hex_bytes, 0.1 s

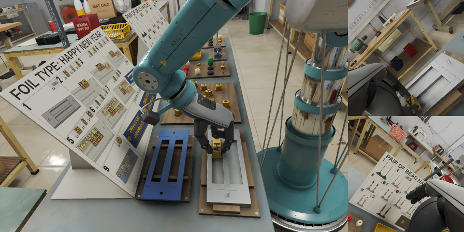R 78 60 954, 0 100 0, -92 0 38, 96, tips 15 -12 123, 21 106 124, 4 106 125. L 54 347 361, 4 100 0, -99 4 13, 6, tips 15 -32 124, 16 -60 126, 6 -45 64. Base. Camera 379, -7 56 82, 99 13 0

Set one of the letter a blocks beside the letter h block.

8008008008008008000008008008008008008008008008007F87F780D800800800FFF800800800800800800800800800800800800
